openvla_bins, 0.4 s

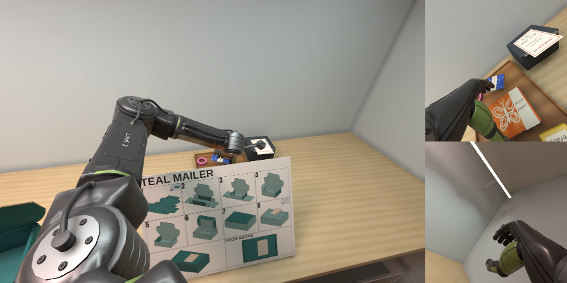R 508 236 54, 14 -17 98, 7 -98 -18, 44, tips 14 17 124, 21 77 125, 4 77 125, -12 77 122, -27 80 109. L 64 105 784, 0 81 59, 15 58 -80, 96, tips 15 19 119, 21 -112 121, 4 -112 122, -12 -113 118, -28 -111 98. Base. Head 49 36. Camera 1457, 0 -81 -58

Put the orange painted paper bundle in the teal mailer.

127 126 126 128 128 128 119 128 128 128 128 128 128 128 128 128 128 128 128 128 128 128 129 131 129 129 127 128 255 128 127 129 128 128 128 128 128 128 128 128 128 128 128 128 128 128 128 128 128
